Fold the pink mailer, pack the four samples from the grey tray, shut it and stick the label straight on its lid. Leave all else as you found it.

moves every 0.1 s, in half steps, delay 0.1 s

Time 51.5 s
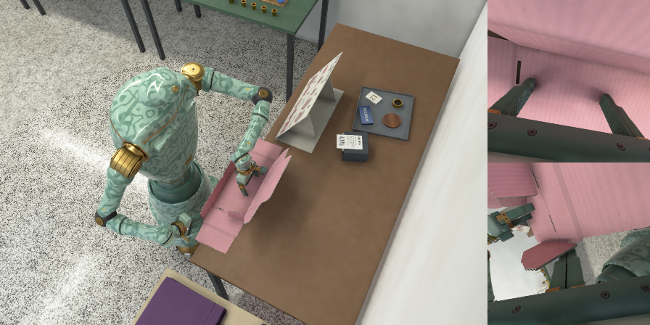C558 R428925443556551565466586461000e332901428 L479927481513599494453501412100e496857550

R577498499485482510500
R574498523486482508500
R566496541488484507500
R551496559488484507500e578510496
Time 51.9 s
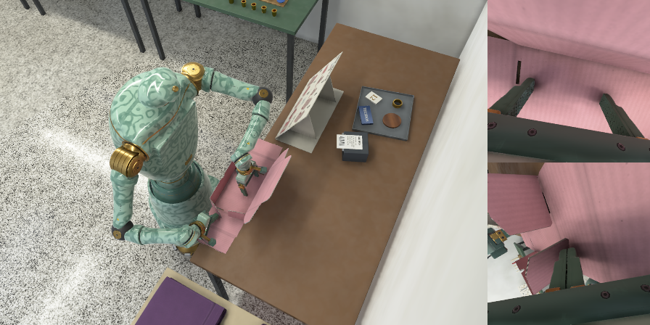C558 R443924444542562566466578448000e352902418 L479927481513599494453501412100e496857550

R534496570488484507500e567512506
R513496577488484507500e547510511
R496496575489488506500
R491496550493492504500
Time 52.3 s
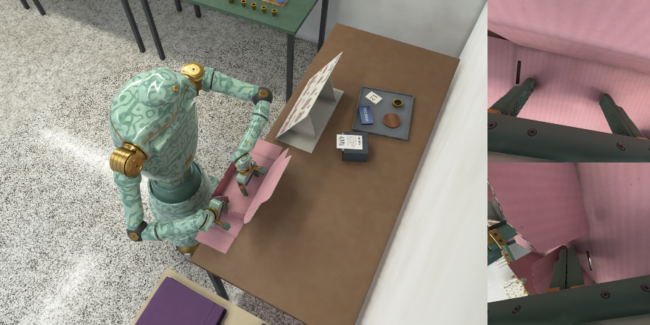C558 R449924457532569565469572438000e362904419 L479927481513599494453501412100e496857550

hold
hold
R501502497502500499500
hold
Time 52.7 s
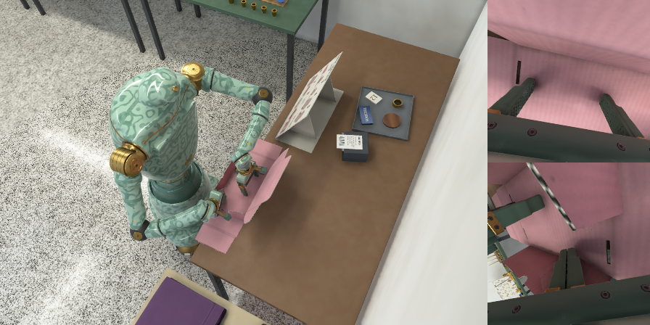C558 R448923464529572563470569435000e364904420 L479927481513599494453500412100e496857550

hold
hold
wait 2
R501502493500502500500
R507504459505506497500
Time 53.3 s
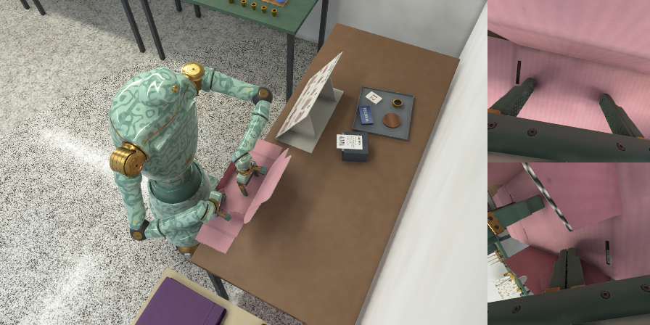C558 R448923464529571564470570435000e363904420 L479927481513599494453500412100e496857550

R510506424511512494500
R491506409514518492500e450494493
R468504417516522491500e427496504
R454492434516526487500e412494514
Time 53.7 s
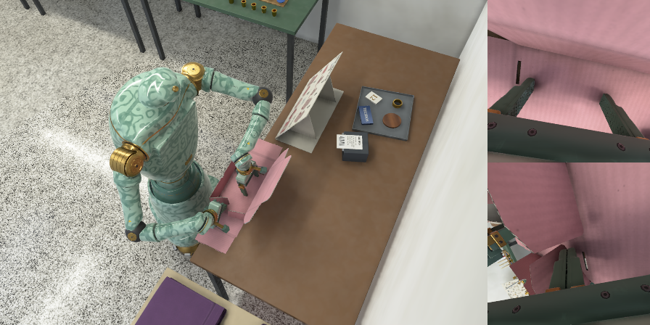C558 R448924451537566565468575442000e357903418 L479927481513599494453500412100e496857550

R451482449514528483500e406494529
R448484467514530483500e403498549
R443490479514530483500e405502568
R440500490514530483500
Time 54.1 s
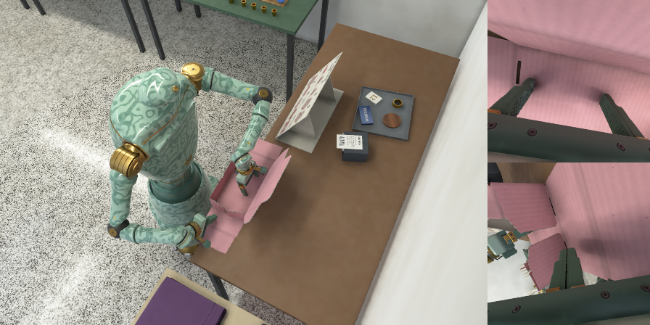C558 R437921439556554562466584458000e338902424 L479927481513599494453500412100e496857550

R438506495514530483500
R437510498514532483500
R438512500513532482500
R447528499513532482500e466496624
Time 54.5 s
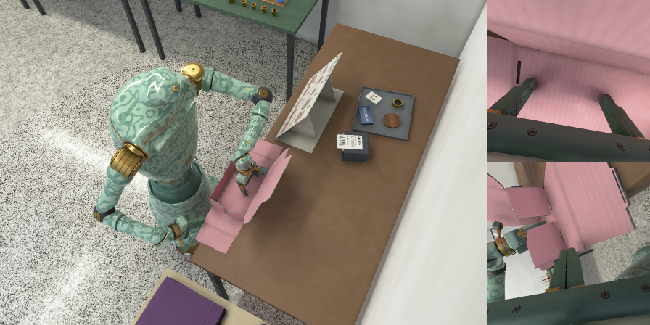C558 R424922438575540552469591473000e320902444 L479927481513599494453500412100e496857550

R465542499514530483500e495504615
R497552499514530483500
R529550502512530484500
R553538510509522488500
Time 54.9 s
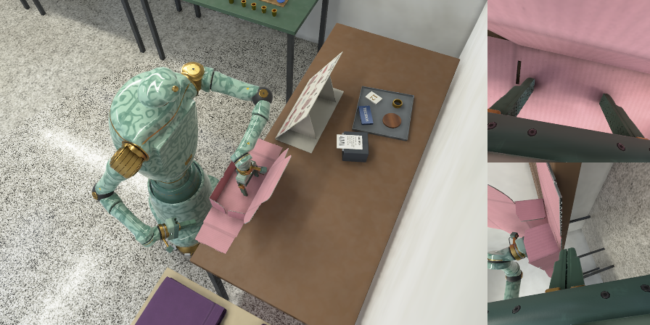C558 R416930437590525536477597488000e317902468 L479927481513599494453500412100e496857550

R564522513507516492500
R557512512
R541508512
R522504506
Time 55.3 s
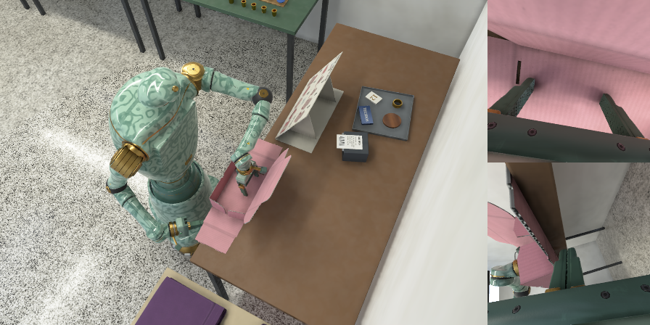C558 R429936440595517526484599496000e330908477 L479927481513599494453500412100e496857550

hold
hold
hold
hold
R500494500
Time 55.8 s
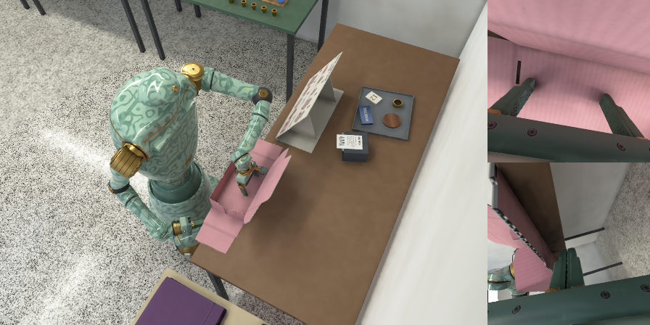C558 R430936441595517526483598496000e330908477 L479927481513599494453500412100e496857550

R500484500
R499468498502496499500e492498493
R500454496503492496500
R504450498502486495500
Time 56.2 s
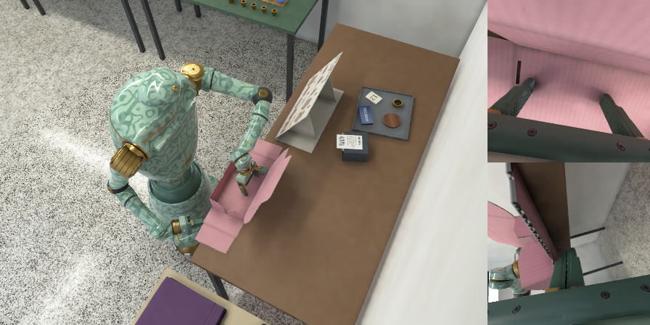C558 R430932441595517527483599496000e329908477 L479927481513599494453500412100e496857550

R509452500502480495500
R514458504503474494500
R516462507503470494500
R517468511503468494500
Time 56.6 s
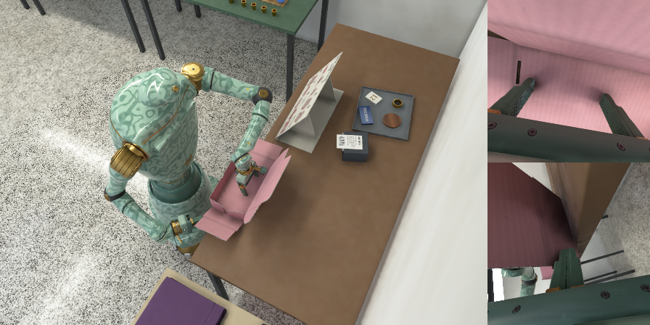C558 R431923441591514540487599495000e327908466 L479927481513599494453500412100e496857550

R517472514503466496500e524506427
R515476510503466496500
R511478503503466496521
R508478502503466496500
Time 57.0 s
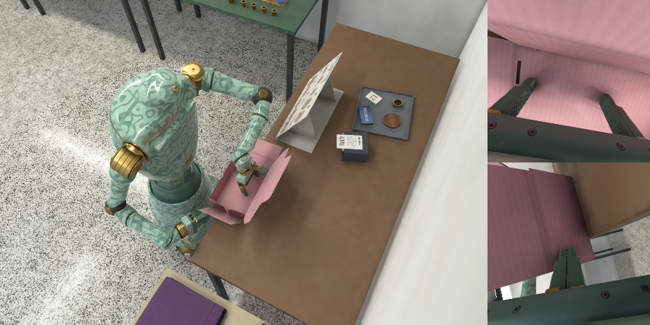C558 R434917444579510561492599494000e331909450 L479927481513599494453500412100e496857550

R508476502502466499540
R509474509502466499526
R512474514502466499540
R517476527498468501540
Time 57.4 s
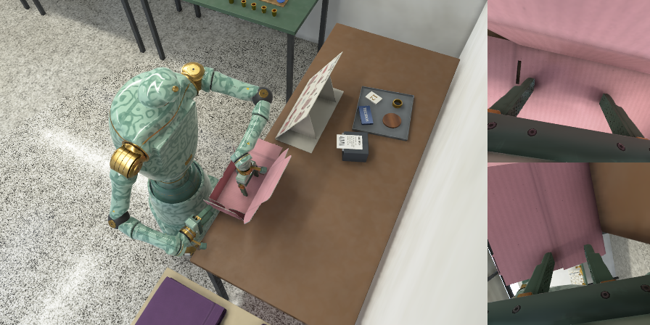C558 R436911445561508579495600494046e338907433 L479927481513599494453500412100e496857550

R523478538491474505518
R520488537481484511500e531494474
R515498528472494515496e518492479
R511506519467500518500e510488476
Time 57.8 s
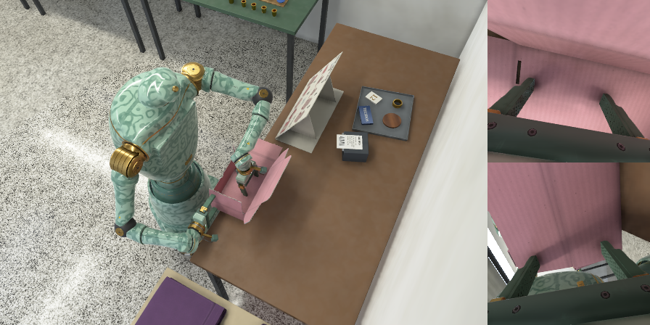C558 R440907452545515588493599486094e347905424 L479927481513599494453500412100e496857550

R509510513466500517496
R509512513466500517500
R507514512466500517496
R506514511468498517500
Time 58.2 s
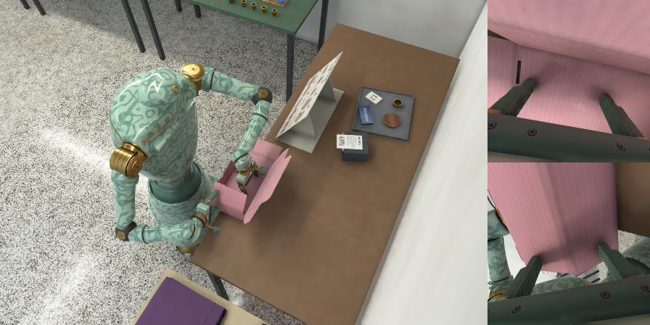C558 R442909455541542581481591463087e350902419 L479927481513599494453500412100e496857550

R505516509469496519495
R504516507470492521500
R504516507470490521494e555480472
R504518503471492523500e558480477
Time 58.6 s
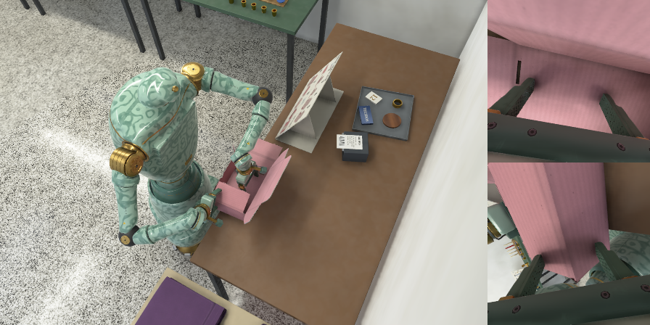C558 R442911457531564570470576443078e357897411 L479927481513599494453501412100e496857550

R504516503472492524492e561478478
R503516501472492524500
R503516501474492523490
R501516497472494524500
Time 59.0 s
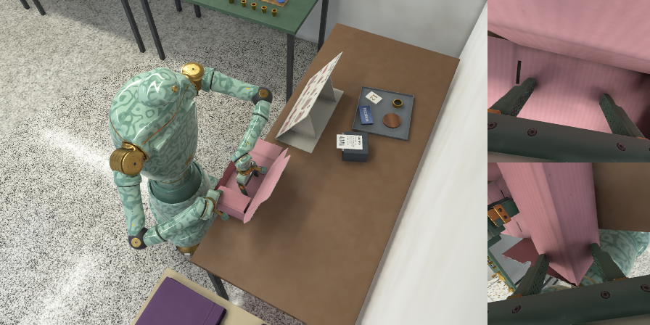C558 R442914457515582555462556426065e369892406 L479927481513599494453500412100e496857550

R502514499475494525490
R500514496475494525500
R500512496475494525490
R498512492473496526500
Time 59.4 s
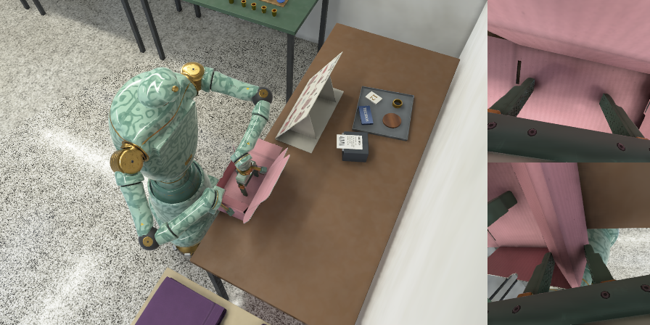C558 R442917456496592538457533416046e382884402 L479927481513599494453500412100e496857550

R499510494476498522497e555474504
R500506496484498513500 L496528505
R501504497496498505491
hold
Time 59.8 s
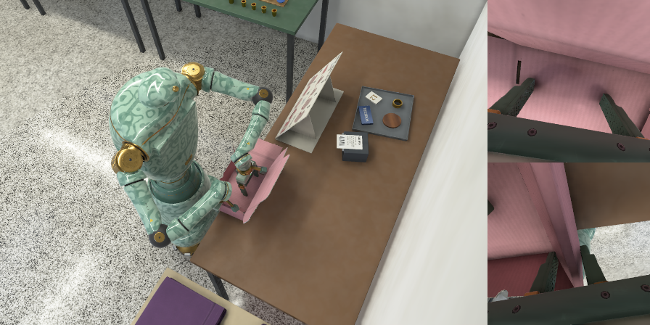C558 R441918454481596521455510411028e393878402 L479927481513599494453500412100e496857550

R503500501502500499497
hold
R502502504498500508508
R501504506493498520500
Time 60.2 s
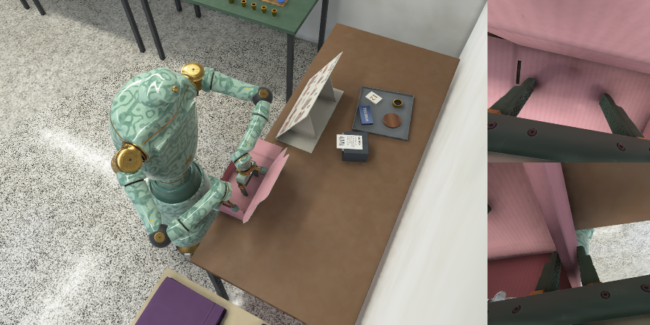C558 R441919454481596521455511411026e393878402 L479927481513599494453500412100e496857550

R499510507491498521500
R498522501
R498526496499500503490
R495518491500500500477
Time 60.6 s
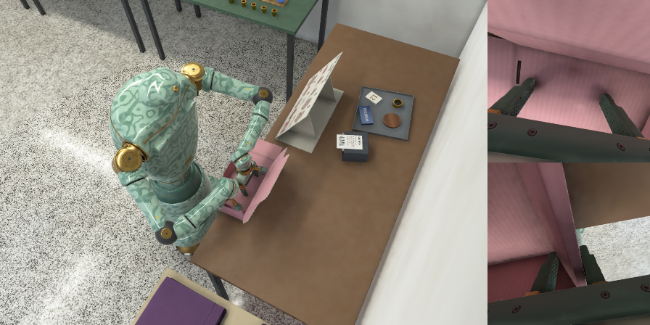C558 R441920455470594516455501411034e399875404 L479927481513599494453500412100e496857550

R496508489
R495510491
R497518495
R498530496
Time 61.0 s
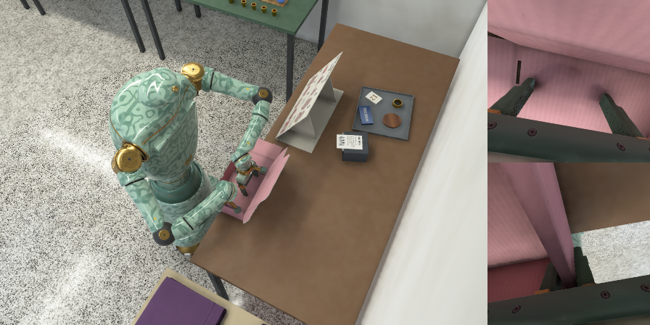C558 R440922453470594517455502411016e397877403 L479927481513599494453500412100e496857550

R499534498
R499528498499500503495e493522513
R497520499499500503490e496516509
hold
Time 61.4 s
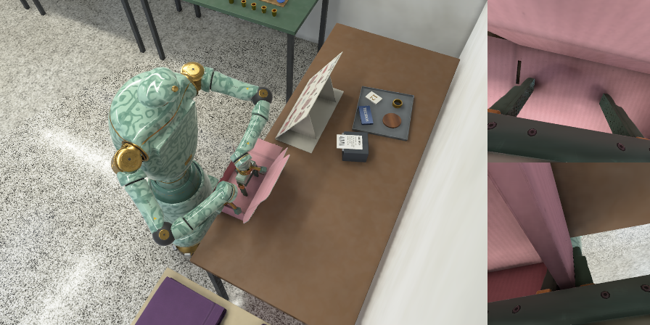C558 R440924453471594516455501411014e397878404 L479927481513599494453500412100e496857550

R499522503500500504494
R500526504502500504495
R500532504504500503497
R500538504
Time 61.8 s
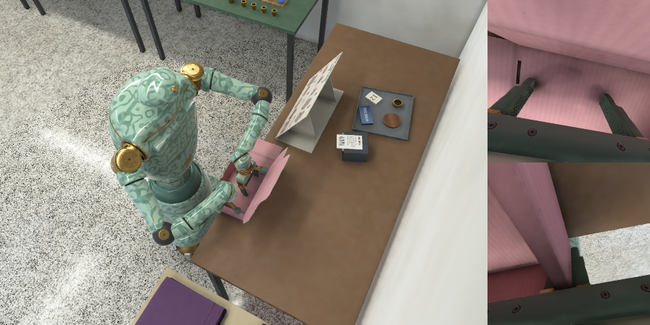C558 R440924452471594515455500411009e397878404 L479927481513599493453500412100e496857550

R500540504504500503506
R498536505506500506500
hold
R495530507
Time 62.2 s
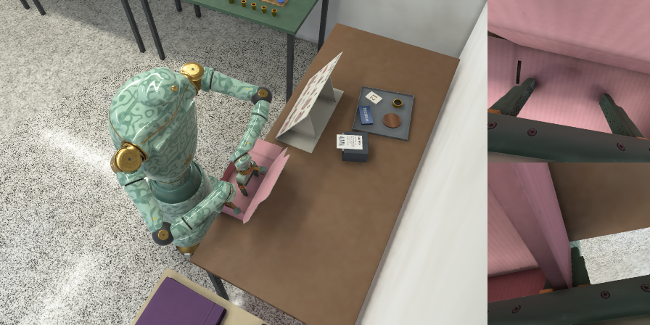C558 R440925452474596513455500411010e396879404 L479927481514599493453500412100e496857550

R495530507509500511514
R495532507
R494530506508500514488
R491530505
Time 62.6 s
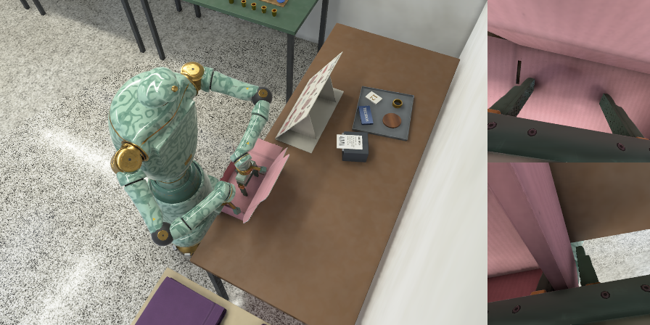C558 R441926452476596514455502411024e395880404 L479927481513599493453500412100e496857550

hold
hold
hold
hold
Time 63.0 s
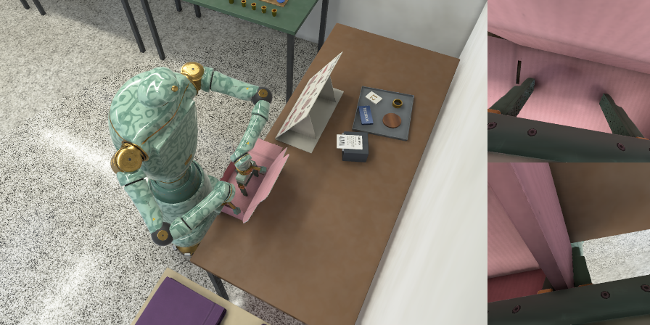C558 R441926452476596513455501411013e395880404 L479927481513599493453500412100e496857550

hold
hold
R491510505 L496504505
R492494507507500517488 L496486505
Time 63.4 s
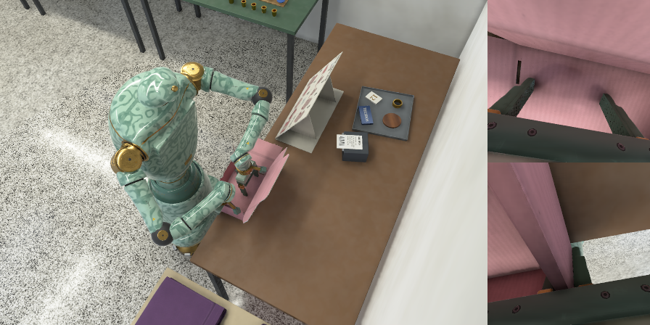C558 R441926452476596513455501411012e395880404 L479927481513599494454501411100e496856550

R494490506 L499482503
hold
hold
hold
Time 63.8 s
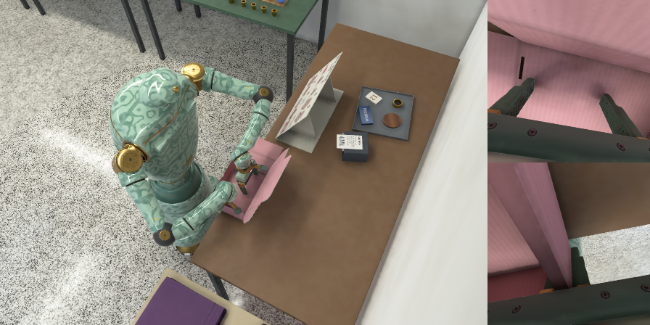C558 R440924453471595515454500411009e397878404 L478924481512599494454500411100e496855550

R492504507502502504500
R490504510502506504500
R490502508
R493502504
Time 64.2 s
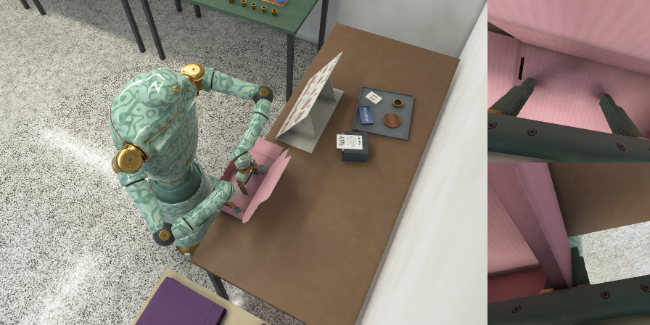C558 R439924454471594516452501412009e396878403 L478924481512599494455501411100e496855550

hold
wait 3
L497502499
hold
hold
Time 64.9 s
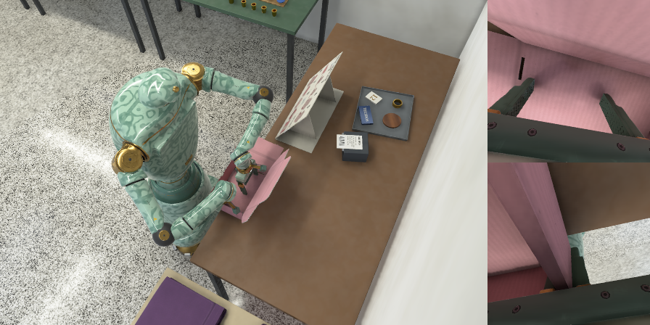C558 R439924454471594516452501412009e396878403 L478924481512599494454501411100e496855550

L500500500
hold
B500499499
B500493499
R496504502502502504500 B500483500
R496504497 B500471500
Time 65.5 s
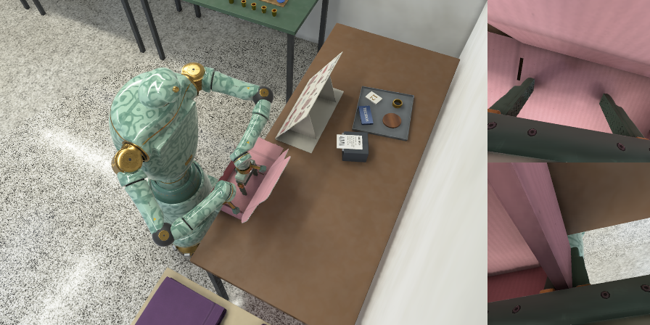C558 R438924453471594516452500412009e395878402 L478924480512599494454500411100e496855549

B499460500
B499451500
B500446500
B500445500
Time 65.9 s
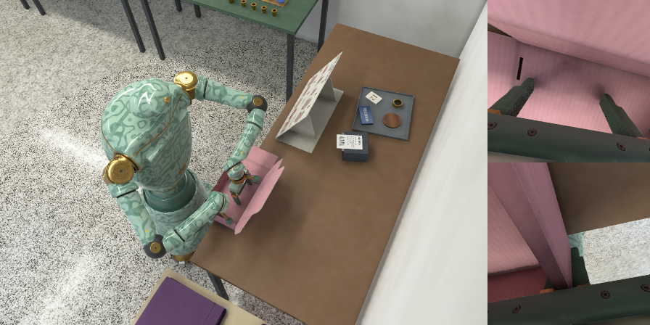C558 R431924439471594516452500412009e388878389 L469924466512599494454500411100e488855535

B500447500
B499451500
B499458499
B500469499
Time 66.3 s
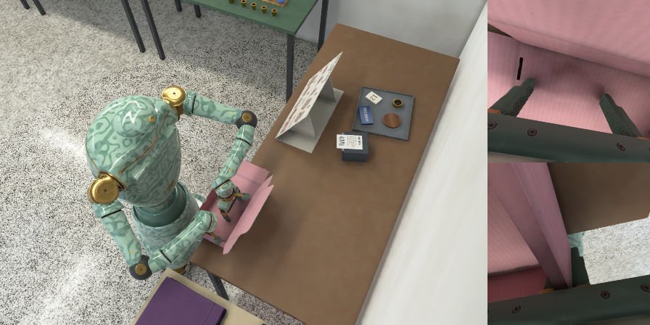C558 R420924420472595516452501412009e377878369 L458924447512599494454501411100e477855515

B500482500
hold
hold
hold
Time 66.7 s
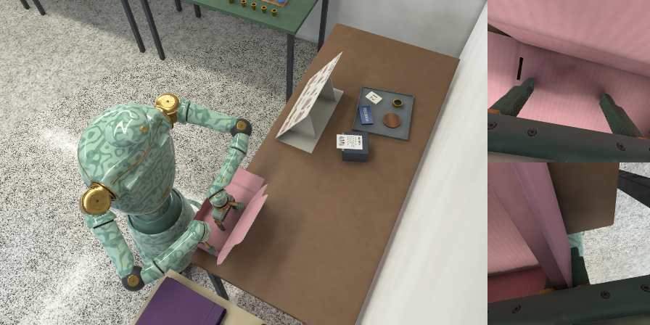C558 R415924412472595516452500412009e372878362 L454924439512599495454501411100e472855508

hold
hold
hold
R500500500500500500514
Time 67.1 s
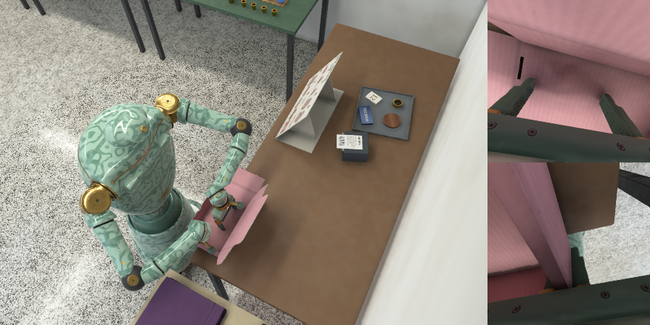C558 R415924412472595516452500412009e372878362 L454924439512599494454501411100e472855508

R500500500500500500505
hold
hold
hold
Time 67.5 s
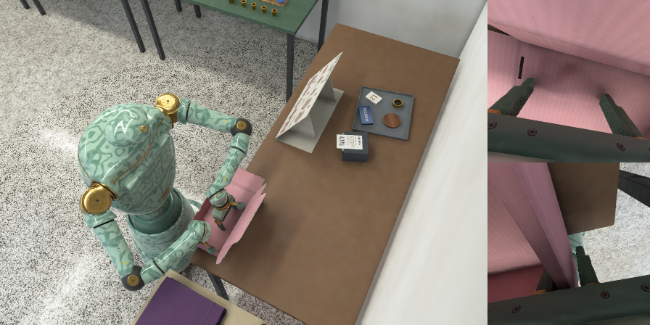C558 R415924412472595516452500412023e372878362 L454924439512599494454501411100e472855508

R498498501
hold
hold
R500488500500500500516 L502488503
